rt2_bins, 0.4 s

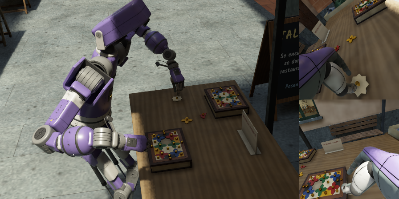R 336 -346 212, -5 71 -70, 100 6 0, 15, tips 15 26 124, 15 68 125, 6 44 74, -10 40 66. L 298 351 53, 0 0 -100, -65 76 0, 12, tips 15 -27 124, 15 -66 125, 7 -44 74, -10 -40 66. Base. Camera 798 -1457 1135, -30 80 -51, 95 30 -9

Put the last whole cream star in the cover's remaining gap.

0 128 128 128 128 128 128 217 128 128 128 128 128 128 128 128 128 128 128 128 127 128 116 128 128 128 222 128 128 128 128 128 128 128 128 128 128 128 128 128 128 128
